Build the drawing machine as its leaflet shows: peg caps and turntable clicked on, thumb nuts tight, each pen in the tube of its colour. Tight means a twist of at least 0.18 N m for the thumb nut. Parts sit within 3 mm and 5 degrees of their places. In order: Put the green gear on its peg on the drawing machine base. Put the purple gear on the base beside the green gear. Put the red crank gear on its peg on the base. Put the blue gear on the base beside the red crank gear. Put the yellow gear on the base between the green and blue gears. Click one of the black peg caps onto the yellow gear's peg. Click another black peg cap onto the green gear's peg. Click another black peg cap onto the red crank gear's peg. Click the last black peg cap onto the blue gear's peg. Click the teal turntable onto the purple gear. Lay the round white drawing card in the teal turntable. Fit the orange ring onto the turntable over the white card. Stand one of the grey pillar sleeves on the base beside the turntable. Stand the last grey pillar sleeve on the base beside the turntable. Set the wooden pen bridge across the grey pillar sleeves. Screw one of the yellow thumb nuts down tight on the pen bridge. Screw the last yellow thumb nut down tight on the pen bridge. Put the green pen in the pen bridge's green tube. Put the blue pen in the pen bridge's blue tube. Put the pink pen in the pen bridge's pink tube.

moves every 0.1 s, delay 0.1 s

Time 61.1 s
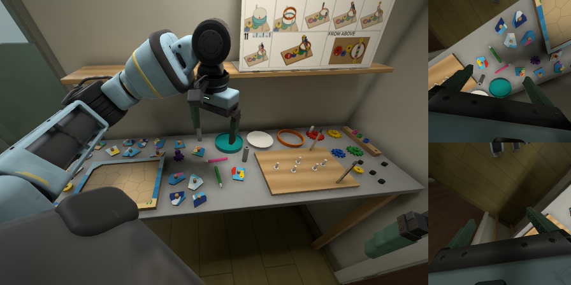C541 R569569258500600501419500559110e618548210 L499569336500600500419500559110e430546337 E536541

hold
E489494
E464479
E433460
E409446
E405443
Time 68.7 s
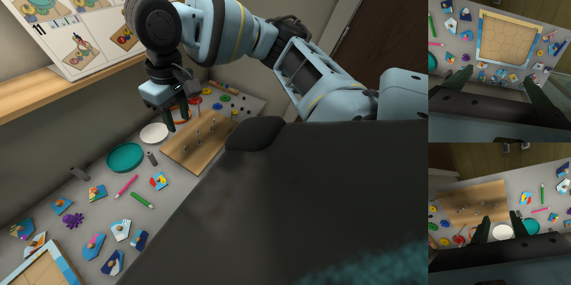C552 R480577331499600500447499415035e550541358 L391566233500600500442500419110e391543164 E445552

R518518545500497500500e535507498
R518519545500497500500e532507497
R518519544501497500500e527505496
R518518545501498500500e522503496
R518518545500498500500e518502496
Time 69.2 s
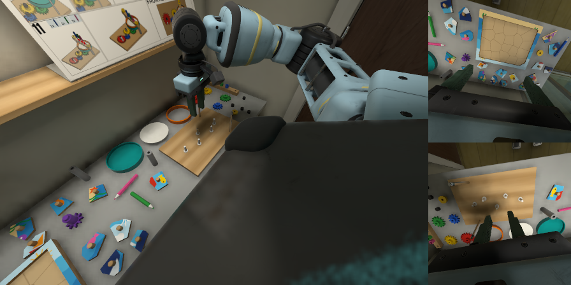C552 R489586353499600500452499412035e566544356 L391565233500600500442500419110e391543164 E445552

R518518544500497500500
R518518544501497500500
R518519544501497499500
R518518544500497500500
R518518545500497500500
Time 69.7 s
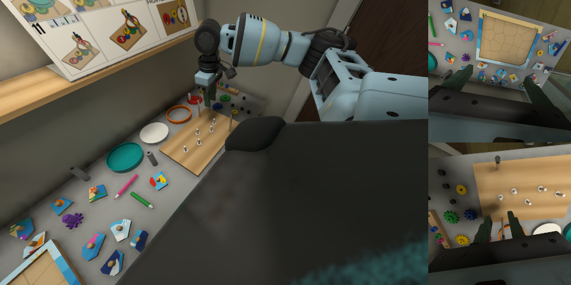C552 R499595377500600500456500410035e572545354 L391565233500600500442500419110e391543164 E445552

R518518545501497500500
R517519544501497500500
R517519544501497500500
R517518544501497500500
R517518543500497500500
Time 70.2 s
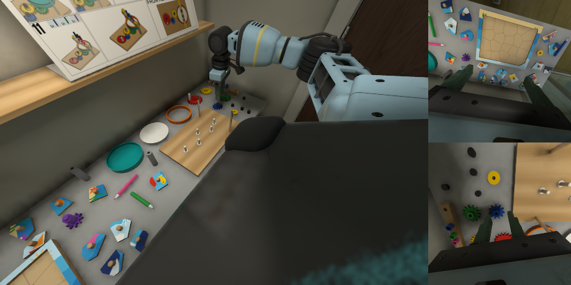C552 R509606402500600500461500408035e568548355 L391565233500600500442500419110e391543164 E445552

R515519539500497500500
R510518528
R505515517501499500500
R502508507
R500502502
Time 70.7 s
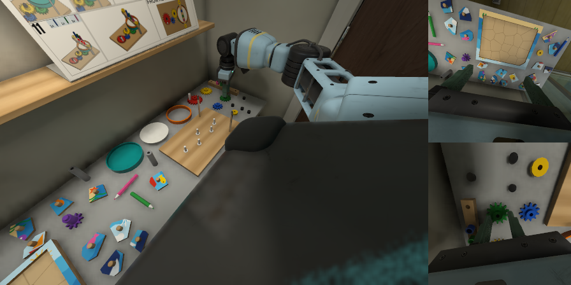C552 R515615418500600499465499406035e560552356 L391565233500600500442500419110e391543164 E445552

hold
R499500500
R499501500
R499505501
R498509502
R498509501
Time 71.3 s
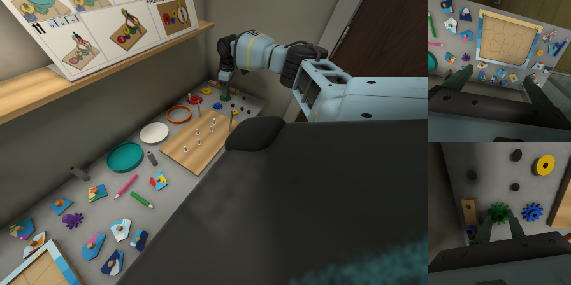C552 R515617418500600500465500406035e559553356 L391565233500600500442500419110e391543164 E445552

R499508500
R501505500501500500500
hold
hold
hold
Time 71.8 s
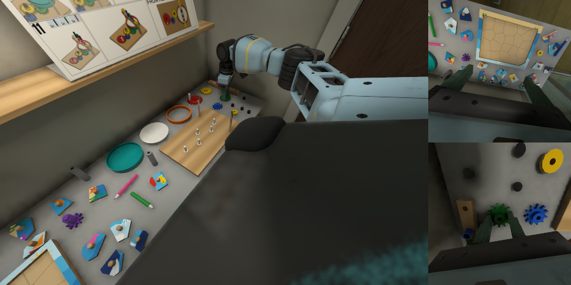C552 R514619418500600501465501406035e559554356 L391565233500600500442500419110e391543164 E445552

R500499500500500500465
hold
hold
hold
hold
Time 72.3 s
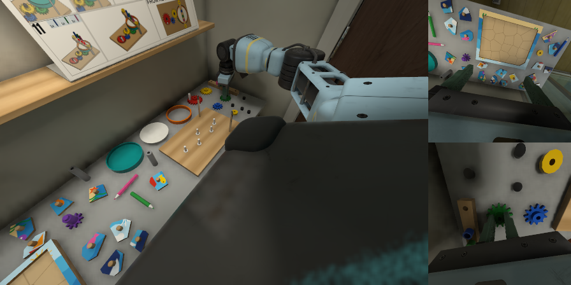C552 R515619418500600501465501406020e559554356 L391565233500600500442500419110e391543164 E445552

hold
R500497500
R499492499
R497485491
R494481481500499500500e516488499
R491481469499498500500
R488482459499497500500
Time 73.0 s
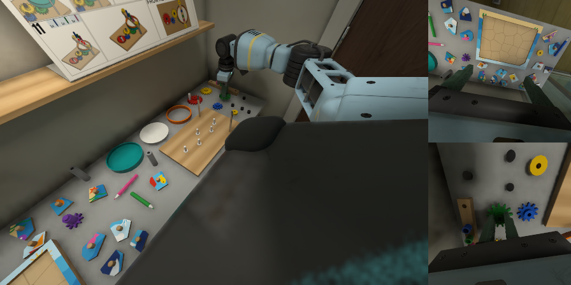C552 R512611410500600501466501406020e566550355 L390566233500600500442500419110e391543164 E445552

R486484453499497500500
R486486452499497500500
R486489452499497500500
R485491452499497500500
R485495452499497500500
